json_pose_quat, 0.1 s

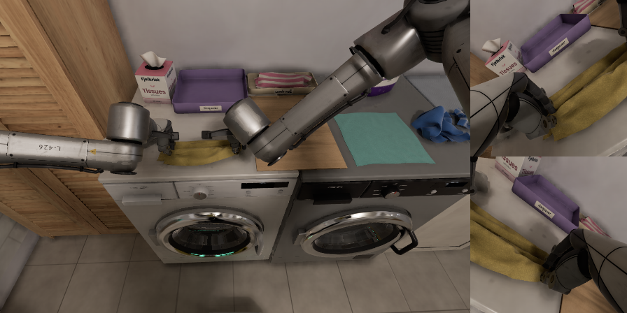R 610 0 37, 2 0 -100, 100 4 2, 0, tips 18 45 133, 24 60 135, 7 58 134, -11 55 131. L 602 204 36, 1 0 -100, -100 -1 -1, 0, tips 18 -45 132, 24 -61 134, 6 -61 134, -11 -58 132. Base. Head 0 49. Camera 134 2 547, 66 0 -75, 0 -100 0
{"right": {"position": [0.610, 0.000, 0.037], "rotation": [0.005, 0.693, 0.721, 0.007], "gripper": 0.000, "thumb": [0.018, 0.045, 0.133], "index": [0.024, 0.060, 0.135], "middle": [0.007, 0.058, 0.134], "ring": [-0.011, 0.055, 0.131]}, "left": {"position": [0.602, 0.204, 0.036], "rotation": [0.002, -0.710, 0.704, -0.004], "gripper": 0.000, "thumb": [0.018, -0.045, 0.132], "index": [0.024, -0.061, 0.134], "middle": [0.006, -0.061, 0.134], "ring": [-0.011, -0.058, 0.132]}, "base": [0.000, 0.000, 0.000], "head": [0.000, 0.851]}

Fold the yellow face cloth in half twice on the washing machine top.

{"right": {"position": [0.617, 0.000, 0.046], "rotation": [-0.002, 0.696, 0.718, 0.000], "thumb": [0.019, 0.060, 0.127], "index": [0.023, 0.050, 0.131], "middle": [0.007, 0.055, 0.133], "ring": [-0.011, 0.056, 0.131]}, "left": {"position": [0.609, 0.204, 0.045], "rotation": [-0.003, -0.710, 0.704, 0.003], "thumb": [0.019, -0.057, 0.127], "index": [0.023, -0.052, 0.131], "middle": [0.006, -0.059, 0.133], "ring": [-0.011, -0.059, 0.132]}}
